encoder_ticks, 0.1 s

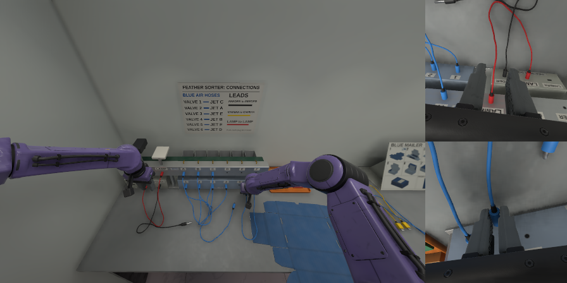R joints 102 12 23 80 -86 -26 88, 604 -196 45, 37 -3 -93, 9 100 1, 13. L joints 144 38 18 110 -46 -54 46, 502 282 250, 13 -1 -99, 9 100 0, 29. Torso joints 839. Base. Head 0 38. Camera 136 0 787, 79 0 -62, 0 -100 0
3207,2189,2313,2959,1071,1753,3044,13,3685,2480,2251,3304,1525,1436,2569,29,839,0,0,2048,2048,2481

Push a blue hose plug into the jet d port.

3268,2191,2312,3025,1074,1746,3045,0,3685,2481,2250,3304,1524,1437,2569,29,839,0,0,2048,2047,2481
